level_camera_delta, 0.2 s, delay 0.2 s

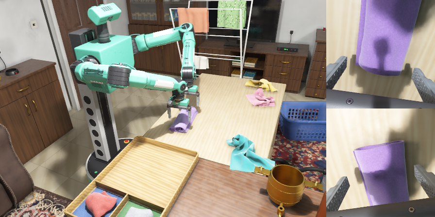R 41 808 1266, 1 100 0, -92 1 38, 110. L 109 811 1435, 1 100 0, -93 1 38, 110. Base. Camera 1668, -3 51 86, 100 7 0

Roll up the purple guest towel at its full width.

R501534502500499501501 L500532500500500501501 B500500500
